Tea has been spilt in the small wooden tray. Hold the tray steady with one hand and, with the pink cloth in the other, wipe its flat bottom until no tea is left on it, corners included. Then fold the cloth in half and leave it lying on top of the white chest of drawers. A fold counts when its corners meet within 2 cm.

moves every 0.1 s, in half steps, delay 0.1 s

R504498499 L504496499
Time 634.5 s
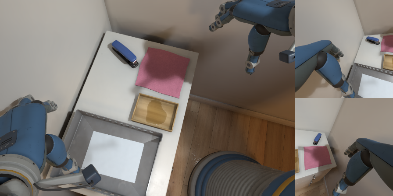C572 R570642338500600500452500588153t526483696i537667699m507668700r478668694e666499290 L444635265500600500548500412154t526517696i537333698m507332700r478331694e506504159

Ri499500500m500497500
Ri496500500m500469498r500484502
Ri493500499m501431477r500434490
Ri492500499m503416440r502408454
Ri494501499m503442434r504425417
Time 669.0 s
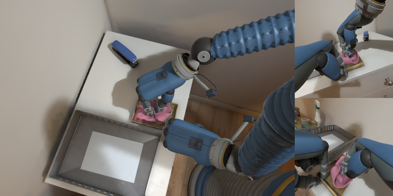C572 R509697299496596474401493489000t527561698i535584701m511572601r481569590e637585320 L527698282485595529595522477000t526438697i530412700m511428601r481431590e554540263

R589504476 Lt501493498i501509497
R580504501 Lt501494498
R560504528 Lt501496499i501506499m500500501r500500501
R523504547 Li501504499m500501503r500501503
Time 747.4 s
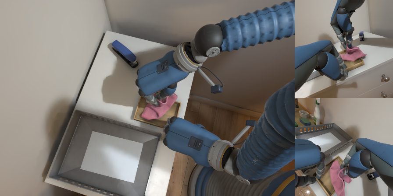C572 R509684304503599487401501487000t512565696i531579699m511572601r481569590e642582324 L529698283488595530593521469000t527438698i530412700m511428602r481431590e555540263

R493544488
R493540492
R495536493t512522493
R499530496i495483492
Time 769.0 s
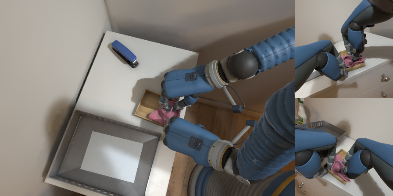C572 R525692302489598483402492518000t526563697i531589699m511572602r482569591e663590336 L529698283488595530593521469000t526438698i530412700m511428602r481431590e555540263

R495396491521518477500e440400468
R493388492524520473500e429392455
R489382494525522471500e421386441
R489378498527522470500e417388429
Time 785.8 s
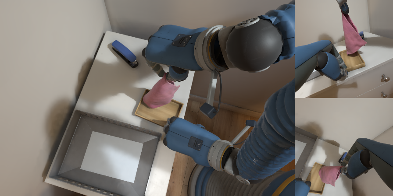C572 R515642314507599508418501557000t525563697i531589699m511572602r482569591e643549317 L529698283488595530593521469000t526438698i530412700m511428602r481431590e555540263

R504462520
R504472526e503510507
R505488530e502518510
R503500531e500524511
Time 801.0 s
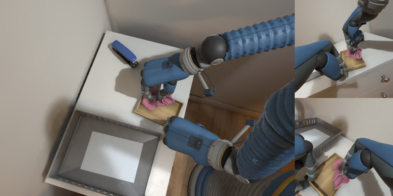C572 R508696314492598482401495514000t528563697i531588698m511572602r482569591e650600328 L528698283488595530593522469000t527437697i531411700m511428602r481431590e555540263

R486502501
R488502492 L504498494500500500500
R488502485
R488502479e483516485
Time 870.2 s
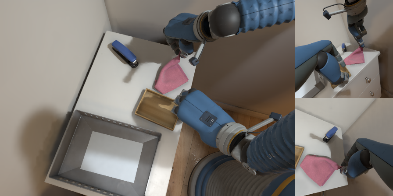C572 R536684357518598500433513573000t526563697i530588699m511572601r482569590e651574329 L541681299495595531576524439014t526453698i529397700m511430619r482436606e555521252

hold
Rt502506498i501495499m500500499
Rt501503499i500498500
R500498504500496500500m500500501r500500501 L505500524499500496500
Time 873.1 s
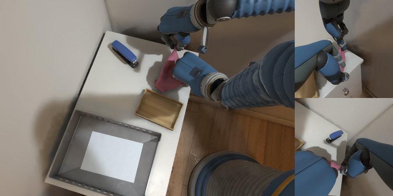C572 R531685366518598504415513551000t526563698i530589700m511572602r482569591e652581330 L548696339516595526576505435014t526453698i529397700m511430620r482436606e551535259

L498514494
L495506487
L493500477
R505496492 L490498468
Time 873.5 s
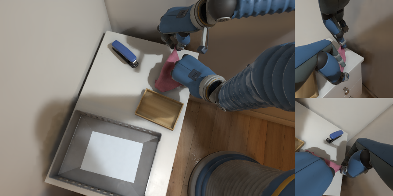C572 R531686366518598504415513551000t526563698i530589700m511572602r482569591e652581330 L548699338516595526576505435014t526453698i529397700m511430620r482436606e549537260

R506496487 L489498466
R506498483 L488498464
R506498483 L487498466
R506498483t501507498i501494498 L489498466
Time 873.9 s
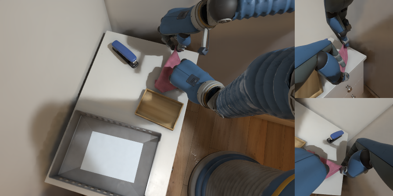C572 R532686364517598504415513552000t526563698i530589700m511572602r482569591e653580331 L545699332516595527576505435014t526453698i529397700m511430620r482436606e545536258

R505498481t501505498i501495498 L489498466
R505498481 L488496464
R506498483t501507498i501494498 L489498466
Rt501508498i501493498 L493498477
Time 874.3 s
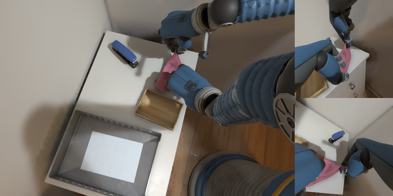C572 R532686361517598504415513552000t526563697i531589700m511572602r482569591e653579331 L543699327516595527576505435014t526453698i529397700m511430620r482436606e541535256

Rt501509498i501491498m500500499 L497498486
Rt501510497i501490497r500500499
R504496499t500506498i500494498
Ri500495498
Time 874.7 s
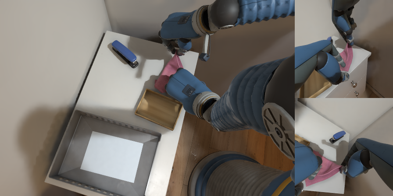C572 R532686360517598504415513552000t526563698i530588700m511572601r482569590e653579331 L542699324517595527576505435014t526453698i529397700m511430620r482436606e539535255

Rm500500501r500500501
Ri501495499
hold
L502488499
L502478499
L500470496
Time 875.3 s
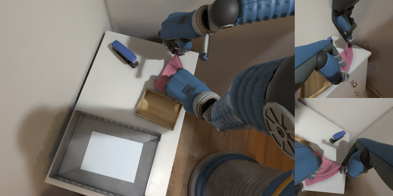C572 R532686360518598504415513551000t526562698i530589700m511572602r482569591e653579331 L542698324516595526576505435014t526453698i529397700m511430620r482436606e540534255

L499468487
L496474478
L493482471
L493488477
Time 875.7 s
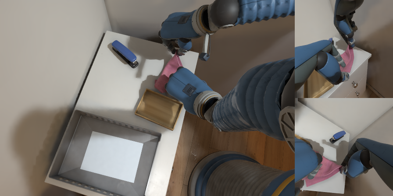C572 R532686360518598504415513551000t526562698i530589700m511572602r482569591e653579331 L542694323516595526576505435014t526453698i529397700m511430620r482436606e540531253

hold
hold
hold
L504498499
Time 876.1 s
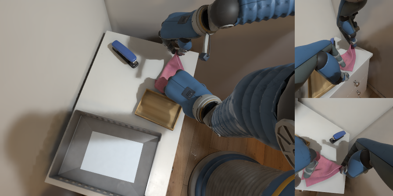C572 R532686360518598504415513551000t526562698i530589700m511572602r482569591e653579331 L540693320517595526576505435014t526453698i529397700m511430620r482436606e538530251

Lt500498500i500503500
L505500496506498510500i500503499
L507504495513494523500t500499500i500502500
L510508494518492536500t500498500i500503500
L513508495520492541500t500499500i500500501
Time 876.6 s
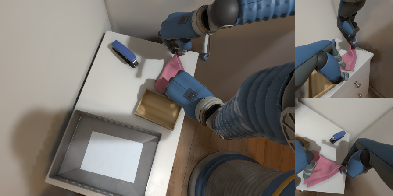C572 R532686360518598504415513551000t526562698i530589700m511572602r482569591e653579331 L540694320510595530576512437011t526452698i529400700m511430620r482436606e540531253

L511510496521492543500t500499500e582586573
R504496499501500502500 L508510499521492543500i500499500e550600562
L501510502518494534500e512590542
L492508507511496522500e485568521
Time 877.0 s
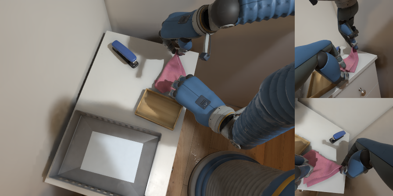C572 R532686360517598504415512551000t526562698i530589700m511572602r482569591e653579331 L540695320484589542572540444010t527451698i529400700m511430620r482436606e555546266

L484504513e465540503
L480502514e452524493
L485498512502500499500e460514492
R503496497 Le474510495
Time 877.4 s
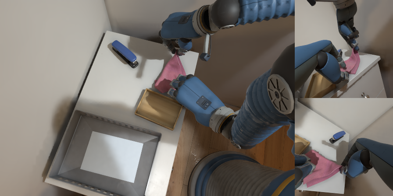C572 R532686360517598504415512552000t526562698i530589700m511572602r482569591e654579331 L537696323480587544571544445010t527451698i529400700m511430620r482436606e549551266

hold
hold
hold
hold
L505498496505496507500
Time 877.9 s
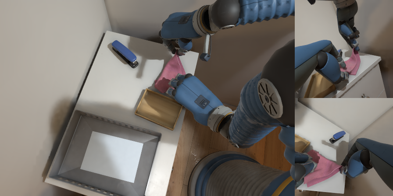C572 R532686360517598504415512552000t526562698i530589700m511572602r482569591e654579331 L537696323480587544571544445010t527451698i529400700m511430620r482436606e548551266

L509500495511490513500
L514502492515488516500e511570524
L516504492515486518500e490580519
L513504499e487564511
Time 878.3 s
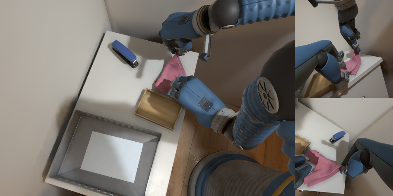C572 R532686360517598504415512551000t526562698i530589700m511572602r482569591e653579331 L537696323471583549571552453010t527451698i529400700m511430620r482436606e550558268

L509504507e490542506
L507500517503498503500
L505498519
L502494516
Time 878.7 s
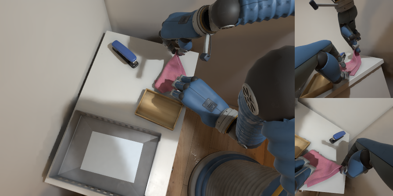C572 R532686360517598504415512552000t526562698i530589700m511572602r482569591e653579331 L538697325467580550570556456008t526450698i529400700m511430620r482436606e550563269

L498492511
L496492506
hold
hold
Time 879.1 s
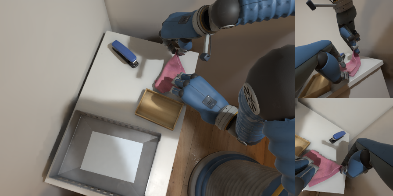C572 R532686360517598504415512552000t526562698i530589700m511572602r482569591e653579331 L538696326467580550570556456009t526450698i529400700m511430620r482436606e550562269

hold
L503496503499512503500
L505494507497526503500
L505494509495536504500
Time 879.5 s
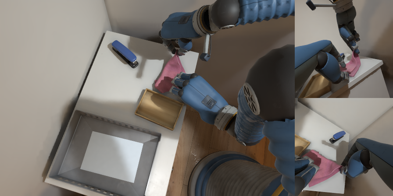C572 R532686360517598504415512552000t526562698i530589700m511572602r482569591e653579331 L538696327469580551567556452009t526450698i529400700m511430620r482436606e550562269

L505492507497538503500
L503494503497526503500
hold
L504496499500504500500
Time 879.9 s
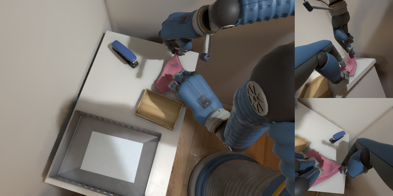C572 R532686360517598504415512552000t526562698i530589700m511572602r482569591e654579331 L539696328477581554557556440009t526450698i529400700m511430620r482436606e549558268

hold
hold
hold
Lt500496500i500506500
hold
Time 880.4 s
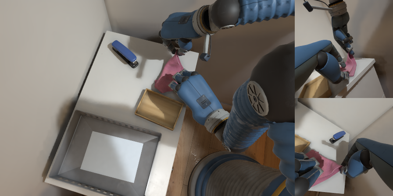C572 R532686360517598504415512552000t526562698i530589700m511572602r482569591e653579331 L539695328477581554557556440008t526449698i529402700m511430620r482436606e549558268

Lt500496500i501506500
Lt500496500i501506500
Li501506500
Lt500496500i501506500
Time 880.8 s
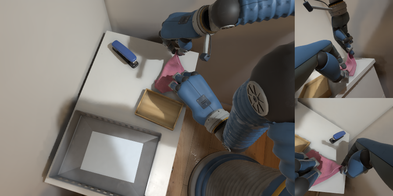C572 R532686360517598504415512552000t526562698i530589700m511572602r482569591e653579331 L539695328477581554557556440000t527444698i530409701m510430620r482436606e549558268

Lt500496500i501506500
Lt500496500i501506499
Lt500496500i501507498
Lt500494500
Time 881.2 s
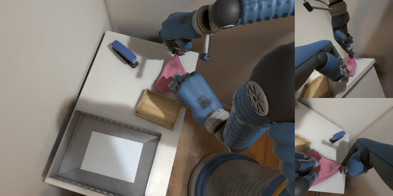C572 R532686360517598504415512552000t526562698i530589700m511572602r482569591e653579331 L539695328477581554557556440000t527442698i531414701m510430620r482436606e549558268

Lt500496499m500500499
Lt501491497i501511497m500500496r500499496
Lt501486495i502517495m500501495r500500495
Lt501484495m500501495r500500495
L502496499m500500495r500500495
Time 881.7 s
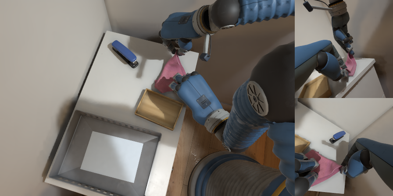C572 R532686360517598504415512552000t526562698i530589700m511572602r482569591e653579331 L539695328477581554557556440000t526443699i531417700m510431615r482435601e549558268

L502494499m501500495r500499495
L502488499m501500495r500499496
L502484499m500500495r500499496
L502482499m500500495r500499496
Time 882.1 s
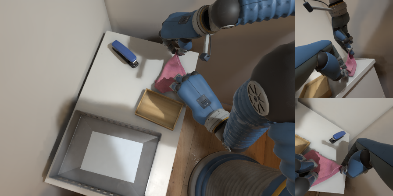C572 R532686360517598504415512552000t526562698i530589700m511572602r482569591e653579331 L539694328477581554557556440000t526443699i531417700m511430608r482434595e549557268

Lm500500495r500499496
Lm500499496r500498497
Lm500498497r500498498
Lm500498498
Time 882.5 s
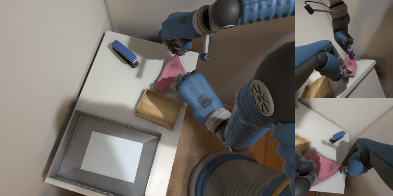C572 R532686360517598504415512552000t526562698i530589700m511572602r482569591e653579331 L539693328477581554557556440000t526443699i531417700m511428601r481431591e549556267

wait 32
L500480496496500500500
L499464492492498497500
L498448490488498496500
L498442490487498494500
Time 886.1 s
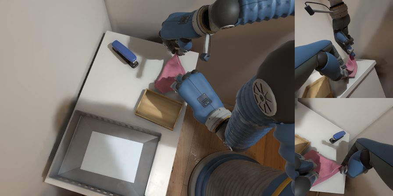C572 R532686360517598504415512551000t526562698i530589700m511572602r482569591e653579331 L539691328478582553557555439000t526442699i531417700m511428601r481431591e549553267

L498442490485498495500
L499446492487498494500
L500460494490500495500
hold
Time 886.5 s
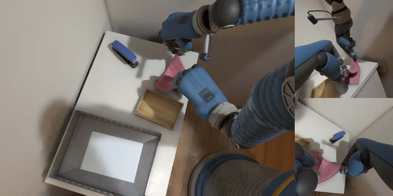C572 R532686360517598504415512552000t526562698i530589700m511572602r482569591e653579331 L538682326480587546560548436000t526442699i531417700m511428601r481431590e548537259

hold
hold
hold
R511468496502506499500 L492470495496504501500
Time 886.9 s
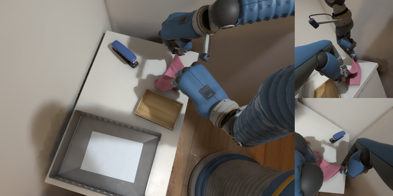C572 R532686360517598504415512552000t526562698i530589700m511572602r482569591e653579331 L538681326481588544560546435000t526442699i531417700m511428601r481431590e548535258

R519440493506512498500e501470497 L480446493492508501500
R524416491508516499500i501494498e508452499 L470422490489512500500
R525408488508518499500t501508498i501493498e505448496 L470418488487512499500
R525410488507518497500t501509497i501492497e499450492 L470418488489512498500
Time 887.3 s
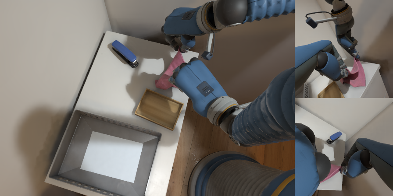C572 R535676359517598507419510558000t526563698i530588700m511572602r482569591e656570332 L534672325483590541556543429000t526442699i531417700m511428601r481431590e546523250

R526410490507518495500t501511497i501491497m500500499r500500499e498448488 L469418491487512499500
R526410490507518495500t502512496i502489496e497448486 L469418491487512499500
R526410490507518495500t502513496i502488496e496448484 L469418491487514499500
R528408489507520497500e493450483 L470416490489514498500
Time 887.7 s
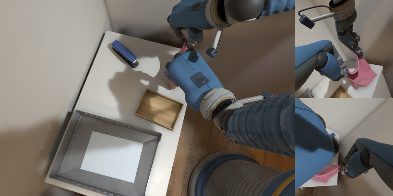C572 R539663358518598509425508566000t526563698i530588700m511572601r482569590e658562331 L529661323486592535552537423000t526442699i531417700m511428601r481431590e545512240

R528408489507520497500e495452483 L468416489489512500500
R526408490507518495500e495454481 L469416491489512500500
R526414490507518495500e492458479 L471422492489512500500
R519438493 L481442495491508499500
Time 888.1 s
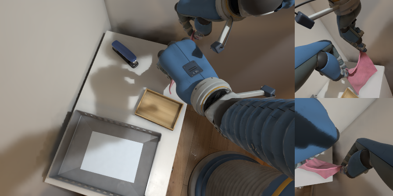C572 R543647356520597512434505575000t526563698i530588700m511572601r482569590e659550328 L523646321489595529545531416000t526442699i531417700m511428601r481431590e543497221

hold
R506486498
hold
Rt502508498i501492498
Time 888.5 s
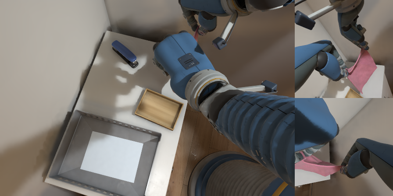C572 R544643356522597512436505577000t526563698i530588700m511572601r482569590e659547327 L522643321491596527544528415000t526442699i531417700m511428601r481431590e544495217

Rt501505499i500495499
hold
Rt501507498m500500501r500500501
Ri501494498 L506494498
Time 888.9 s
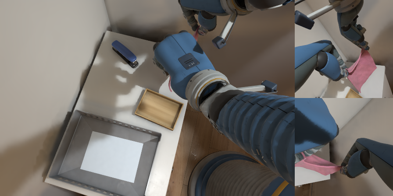C572 R544643356522597512436506577000t525562698i530589700m511572601r482569590e659547326 L522643321490596527544529415000t526442699i531417700m511428601r481431590e544495217

R504496500
hold
hold
hold
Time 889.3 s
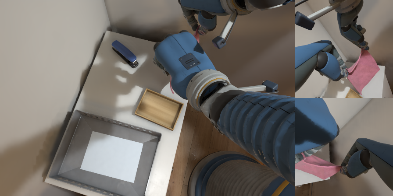C572 R544643356522597512436506577000t525563698i530589700m511572602r482569591e659547326 L522643321490596527544529415000t526442699i531417700m511428601r481431590e545495217

hold
hold
hold
hold
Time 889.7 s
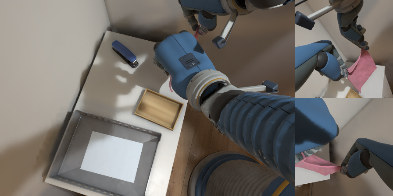C572 R544643356522597512436506577000t525563698i530589700m511572602r482569591e659547326 L522643321490596527544529415000t526442699i531417700m511428601r481431590e545495217

hold
hold
hold
hold
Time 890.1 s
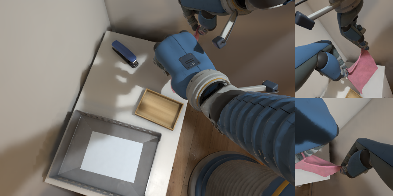C572 R544643356522597512436506577000t525563698i530589700m511572602r482569591e659547326 L522643321490596527544529415000t526442699i531417700m511428601r481431590e545495217

hold
hold
hold
hold
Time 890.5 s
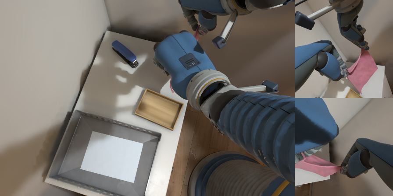C572 R544643356522597512436506577000t525563698i530589700m511572602r482569591e659547326 L522643321490596527544529415000t526442699i531417700m511428601r481431590e545495217

hold
hold
hold
hold
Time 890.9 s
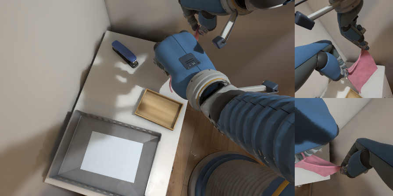C572 R544643356522597512436506577000t525563698i530589700m511572602r482569591e659547326 L522643321490596527544529415000t526442699i531417700m511428601r481431590e545495217

hold
hold
hold
hold
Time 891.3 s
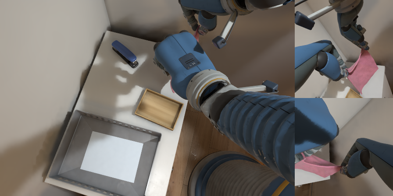C572 R544643356522597512436506577000t525563698i530589700m511572602r482569591e659547326 L522643321490596527544529415000t526442699i531417700m511428601r481431590e545495217

hold
hold
hold
hold
